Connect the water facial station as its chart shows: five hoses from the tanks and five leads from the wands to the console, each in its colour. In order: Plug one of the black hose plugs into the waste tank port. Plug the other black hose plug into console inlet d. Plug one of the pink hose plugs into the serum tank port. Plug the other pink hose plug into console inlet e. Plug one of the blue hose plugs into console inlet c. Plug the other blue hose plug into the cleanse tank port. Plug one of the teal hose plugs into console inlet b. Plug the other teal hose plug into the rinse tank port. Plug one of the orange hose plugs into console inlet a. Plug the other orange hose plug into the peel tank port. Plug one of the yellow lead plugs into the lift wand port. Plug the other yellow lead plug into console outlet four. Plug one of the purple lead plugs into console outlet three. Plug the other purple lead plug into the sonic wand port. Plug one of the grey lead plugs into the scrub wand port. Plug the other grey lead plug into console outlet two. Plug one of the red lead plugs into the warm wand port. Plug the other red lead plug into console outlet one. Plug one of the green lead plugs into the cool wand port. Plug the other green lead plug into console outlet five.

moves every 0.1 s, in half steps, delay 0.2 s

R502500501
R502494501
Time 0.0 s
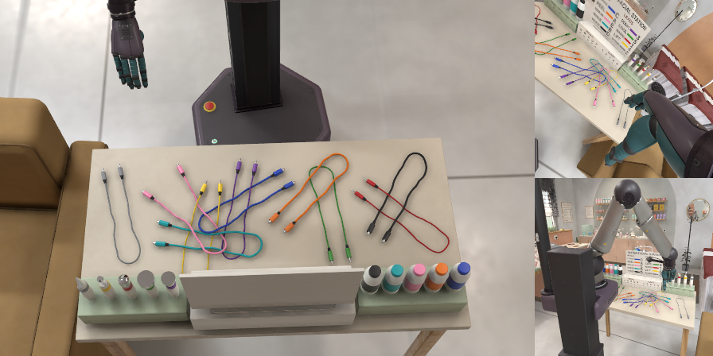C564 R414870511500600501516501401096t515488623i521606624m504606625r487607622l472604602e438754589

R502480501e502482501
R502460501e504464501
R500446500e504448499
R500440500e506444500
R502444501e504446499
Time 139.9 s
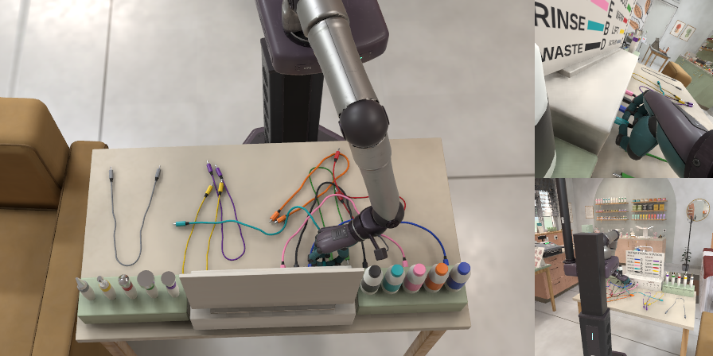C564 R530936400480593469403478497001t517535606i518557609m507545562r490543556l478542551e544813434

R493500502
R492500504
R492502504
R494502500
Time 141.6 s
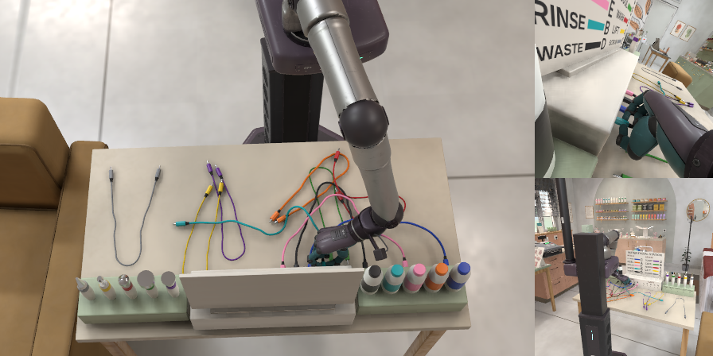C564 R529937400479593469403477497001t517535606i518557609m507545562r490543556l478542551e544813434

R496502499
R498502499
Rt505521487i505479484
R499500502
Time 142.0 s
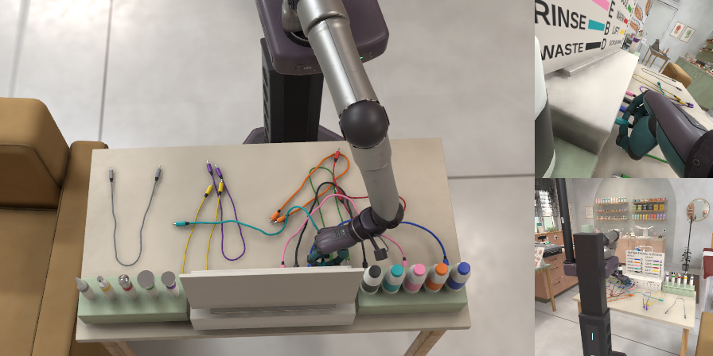C564 R529937400479593469403477496001t517535606i518557609m507545562r490543556l478542551e544813434

R501502503
hold
R503500503
hold
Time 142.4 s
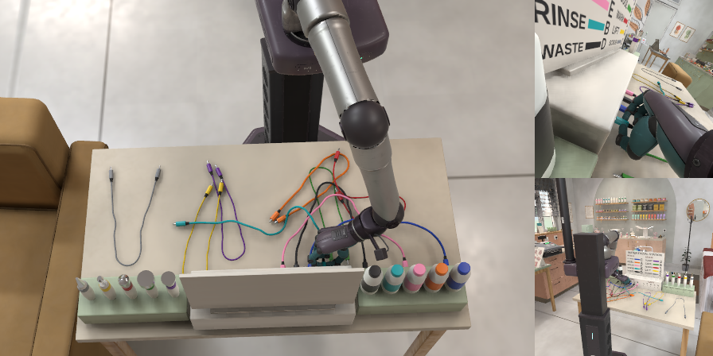C564 R529937400479593469403477497001t518535606i518557609m507545562r490543556l478542551e545814434

R503498499
hold
R501498496
R502500494
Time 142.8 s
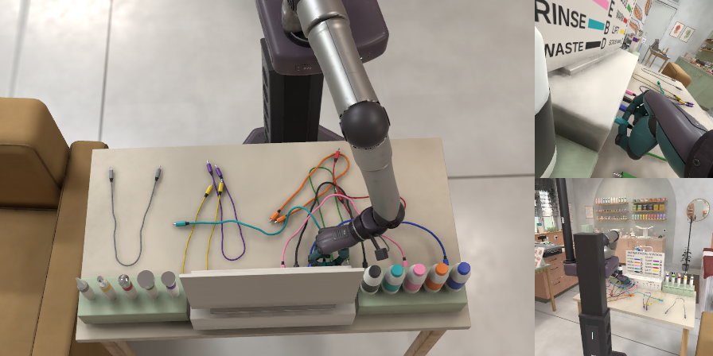C564 R530937400479593469403477497001t518535606i518557609m507545562r490543556l478542551e545814434

R502498494
R500498494
hold
R499496496
hold
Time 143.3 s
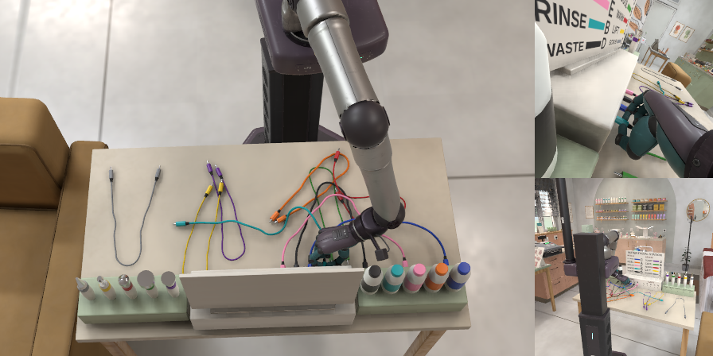C564 R530937400479593469403477497001t518535606i518557609m507545562r490543556l478542551e545814434

hold
R503496499
R504494499
hold
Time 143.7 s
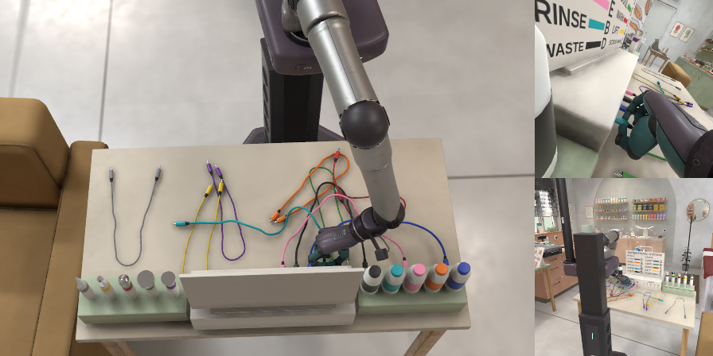C564 R530937400479593469403477497001t518535606i518557609m507545562r490543556l478542551e545814434

R504492501
R500496500
R498498499
R499498497
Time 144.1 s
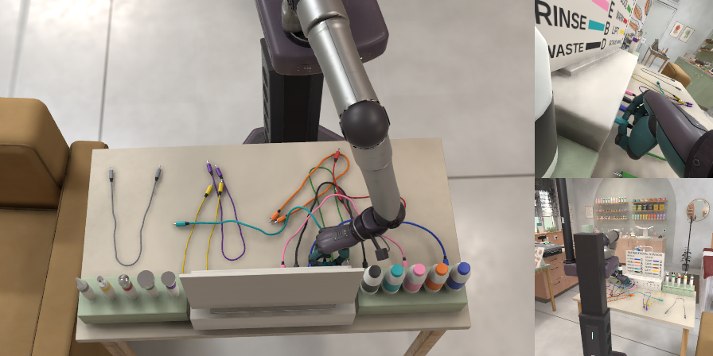C564 R530937400479593469403477497001t519535607i518557609m507545562r490543556l478542551e545813434

R499498496
hold
R500496494
R501494496
R503492499
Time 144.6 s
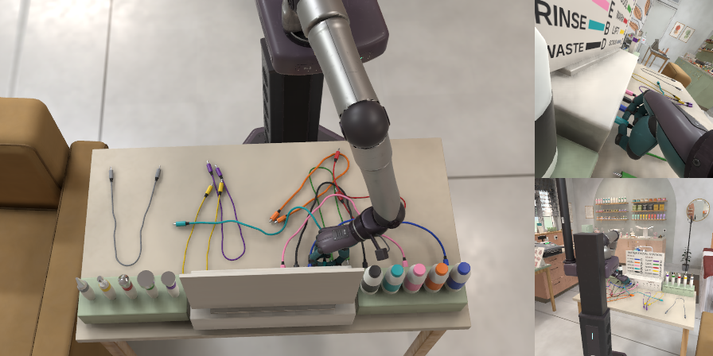C564 R530937400479593469403477497001t519535607i518557609m507545562r490543556l478542551e545813434

R501492498
R501492498
R500492500
R500494500
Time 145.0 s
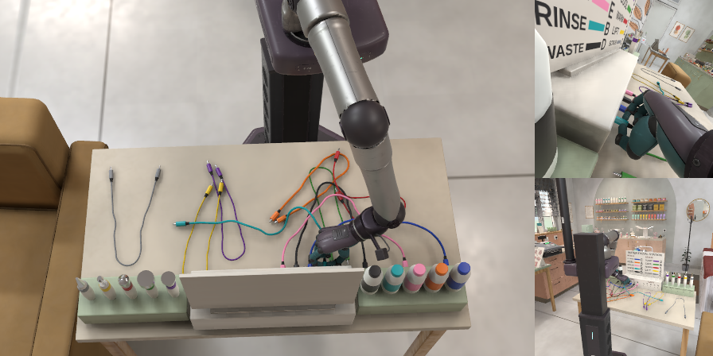C564 R530937400479593469403477497001t518535607i518557609m507545562r490543556l478542551e545813434

R499496497
R499498497
R498498495
hold
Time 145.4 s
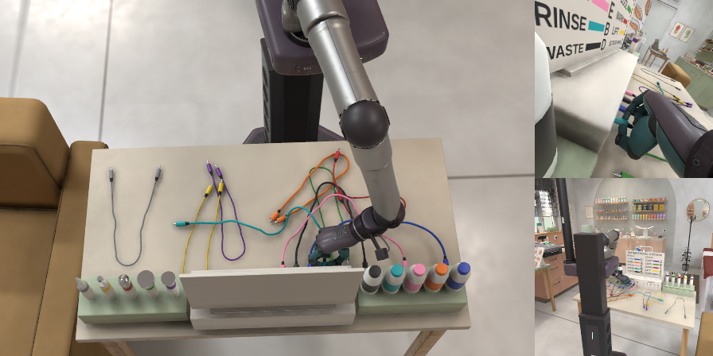C564 R530936400479593469403477497001t518535607i518557609m507545562r490543556l478542551e545813434

R500496494
R499492496
R497490497
R496492499
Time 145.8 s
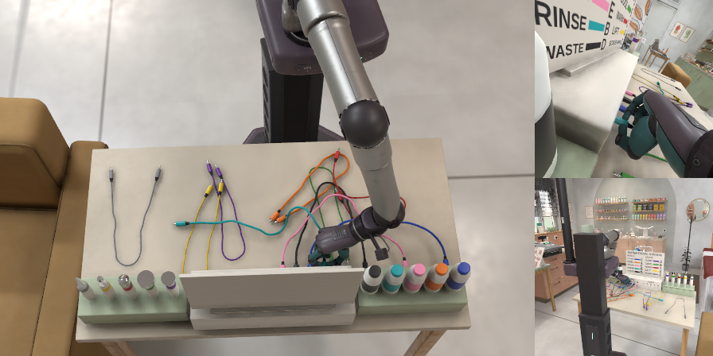C564 R530937400479593469403477497001t518535607i518557609m507545562r490543556l478542551e545813434

R499498497
R499498496
hold
R498498493
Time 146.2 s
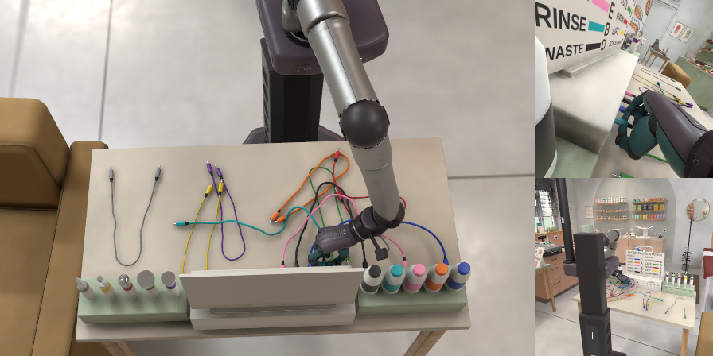C564 R530936400479593469403477497001t518535607i518557609m507545562r490543556l478542551e545813434

hold
R498496493
R495494496
hold
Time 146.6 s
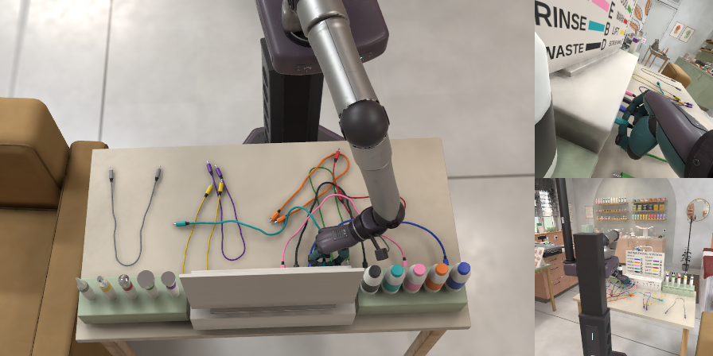C564 R530937400479593469403477497001t518535607i518557609m507545562r490543556l478542551e545813434

R492494497
R492494499
R490494499
R489496500
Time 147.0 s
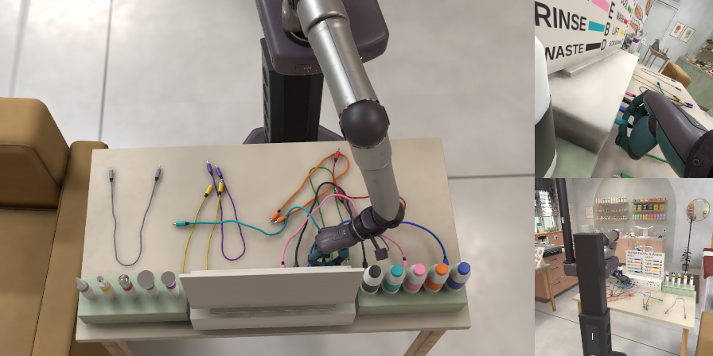C564 R530936400479593469403477496001t518535607i518557609m507545562r490543556l478542551e544813434

R493498502
R496498501
R496498499500500500500
R495498496
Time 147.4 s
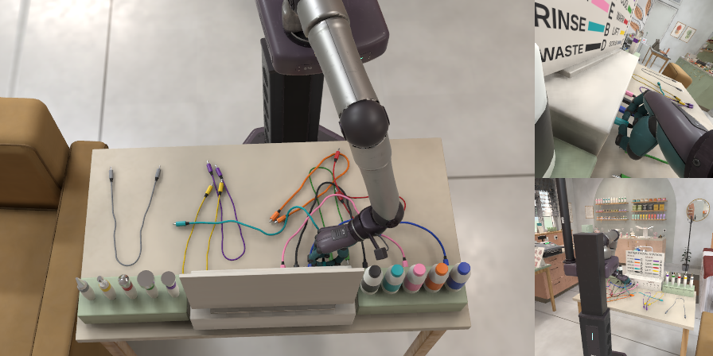C564 R529936400479593469403477496001t518535607i518557609m507545562r490543556l478542551e544813434

R496498494
hold
R493498495
R491500497
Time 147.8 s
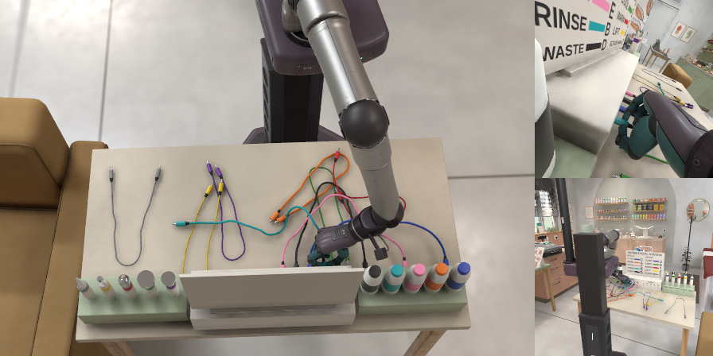C564 R529936400479593469403477496001t518535607i518557609m507545562r490543556l478542551e544813434

R490502499
hold
R491502501
R495498502
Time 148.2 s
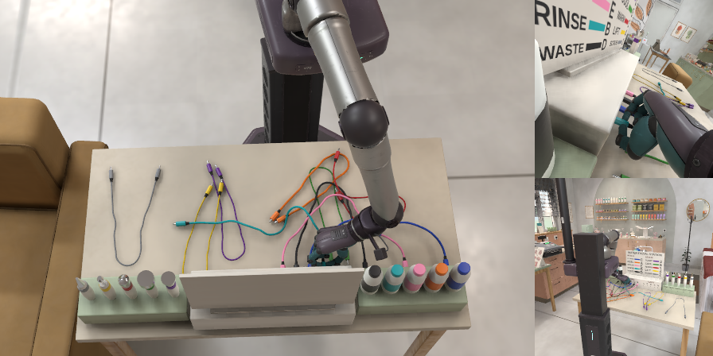C564 R529937400479593469403477496001t517535607i518557609m507545562r490543556l478542551e544813434

R496498501
R494498498
R495498496
hold
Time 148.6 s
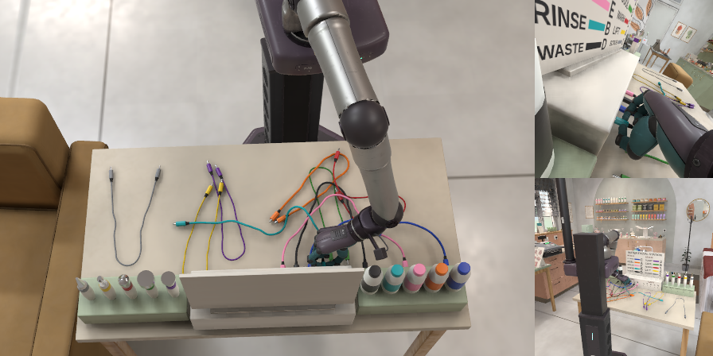C564 R529937400479593469403477496001t518535607i518557609m507545562r490543556l478542551e544813434

R496498494
R495500496
R494504498
hold
R496502501
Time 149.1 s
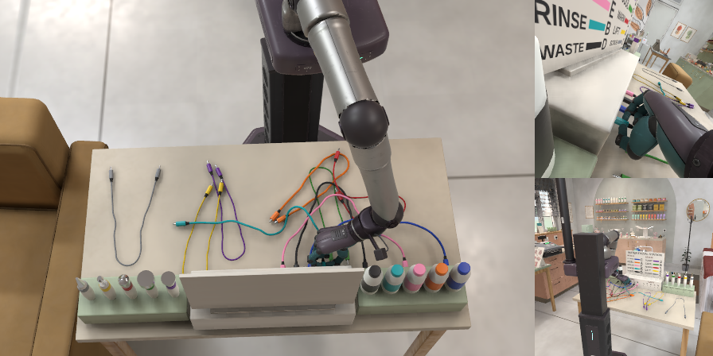C564 R529937400479593469403477496001t518535607i518557609m507545562r490543556l478542551e544813434

R497502503
hold
hold
R496500499
